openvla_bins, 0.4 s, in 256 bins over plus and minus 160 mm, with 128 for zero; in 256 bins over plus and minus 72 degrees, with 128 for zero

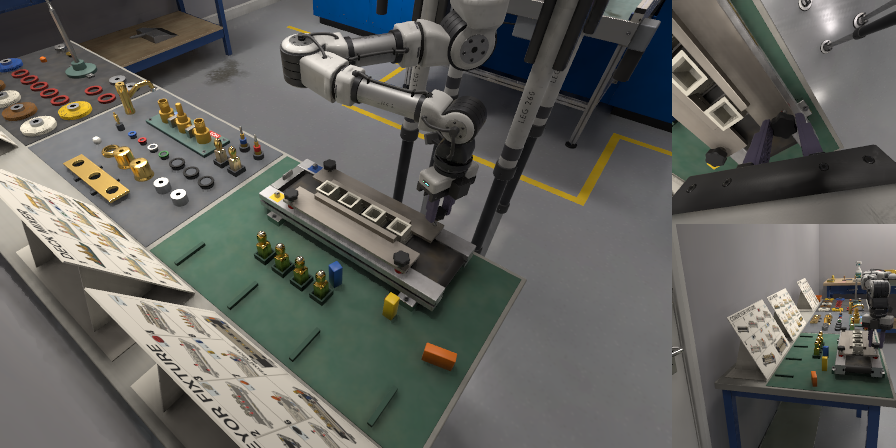R 218 -25 840, 0 68 73, 86 -37 35, 32. Base. Camera 715, 0 -69 -73

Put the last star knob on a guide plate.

129 129 131 128 128 128 0 128 128 128
